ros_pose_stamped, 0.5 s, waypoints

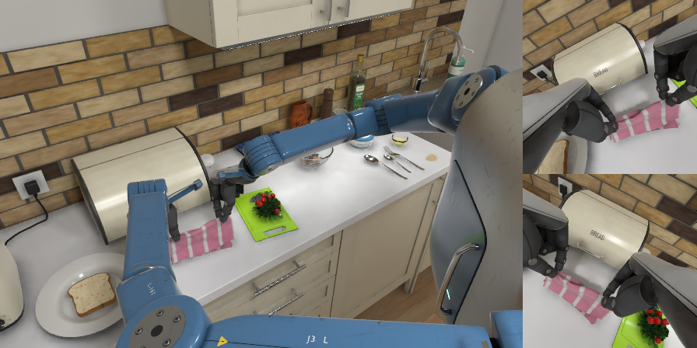R 663 -390 1007, 13 19 -97, 71 -70 -4, 0, tips 21 53 177, 25 72 178, 9 64 89, -14 61 79, -31 60 72. L 772 -283 1006, -17 -12 -98, -71 70 4, 0, tips 23 -57 176, 23 -78 178, 9 -64 89, -14 -61 79, -31 -59 72. Camera 370 439 1765, 16 -80 -58, -98 -19 -2
right_pose: {position: {x: 0.6629, y: -0.3902, z: 1.0067}, orientation: {x: -0.918, y: -0.381, z: -0.096, w: 0.061}}
right_gripper: {position: 0.0000}
right_thumb: {thumb_x: 0.0212, thumb_y: 0.0529, thumb_z: 0.1772}
right_index: {index_x: 0.0248, index_y: 0.0723, index_z: 0.1782}
right_middle: {middle_x: 0.0093, middle_y: 0.0642, middle_z: 0.0888}
right_ring: {ring_x: -0.0143, ring_y: 0.0612, ring_z: 0.0789}
right_little: {little_x: -0.0312, little_y: 0.0596, little_z: 0.0715}
left_pose: {position: {x: 0.7724, y: -0.2832, z: 1.0058}, orientation: {x: 0.386, y: -0.916, z: 0.020, w: 0.104}}
left_gripper: {position: 0.0000}
left_thumb: {thumb_x: 0.0226, thumb_y: -0.0573, thumb_z: 0.1758}
left_index: {index_x: 0.0231, index_y: -0.0775, index_z: 0.1775}
left_middle: {middle_x: 0.0091, middle_y: -0.0637, middle_z: 0.0888}
left_ring: {ring_x: -0.0143, ring_y: -0.0614, ring_z: 0.0792}
left_little: {little_x: -0.0313, little_y: -0.0595, little_z: 0.0720}

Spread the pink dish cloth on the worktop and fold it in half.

right_pose: {position: {x: 0.6609, y: -0.3824, z: 0.9971}, orientation: {x: -0.906, y: -0.394, z: -0.138, w: -0.072}}
right_thumb: {thumb_x: 0.0242, thumb_y: 0.0817, thumb_z: 0.1663}
right_index: {index_x: 0.0288, index_y: 0.0443, index_z: 0.1662}
right_middle: {middle_x: 0.0094, middle_y: 0.0639, middle_z: 0.0891}
right_ring: {ring_x: -0.0149, ring_y: 0.0608, ring_z: 0.0790}
right_little: {little_x: -0.0308, little_y: 0.0594, little_z: 0.0719}
left_pose: {position: {x: 0.7704, y: -0.2744, z: 0.9975}, orientation: {x: 0.368, y: -0.915, z: 0.156, w: 0.059}}
left_thumb: {thumb_x: 0.0236, thumb_y: -0.0804, thumb_z: 0.1668}
left_index: {index_x: 0.0272, index_y: -0.0555, index_z: 0.1685}
left_middle: {middle_x: 0.0090, middle_y: -0.0638, middle_z: 0.0894}
left_ring: {ring_x: -0.0145, ring_y: -0.0617, ring_z: 0.0787}
left_little: {little_x: -0.0306, little_y: -0.0590, little_z: 0.0718}
